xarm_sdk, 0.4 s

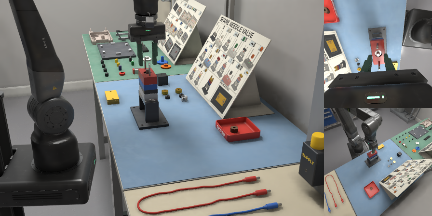R 366 97 201, 0 0 -100, -98 -20 0, 34. Base. Camera 363 -1150 598, 3 91 -41, 100 -4 -1
arm.set_servo_cartesian([365.7, 96.7, 201.0, -179.9, -0.1, -78.4])
arm.set_gripper_position(261)
base.move(0.0, 0.0, 0.0)

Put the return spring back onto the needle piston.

arm.set_servo_cartesian([399.1, 133.4, 234.9, -179.8, -0.2, -78.4])
base.move(-0.1, 0.1, 0.0)
